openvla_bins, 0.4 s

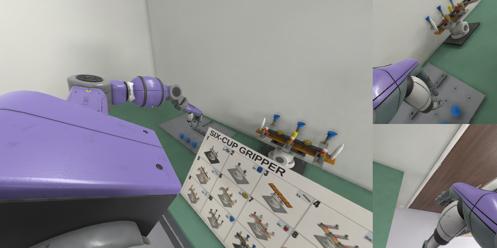R 461 217 -274, 0 85 52, 96 -15 25, 96, tips 15 -12 123, 21 106 124, 4 106 125, -13 107 122. L 45 14 668, 3 85 53, -95 19 -26, 0, tips 15 -36 124, 16 -58 126, 6 -44 74, -10 -40 66. Base. Head 63 32. Camera 517, 0 -85 -52

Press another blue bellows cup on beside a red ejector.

128 128 128 128 128 128 255 128 128 128 128 128 128 128 128 128 128 128 128 128 163 151 128 128 128 0 128 128 128 128 128 128 128 128 128 128 128 128 128 128 128 128 128
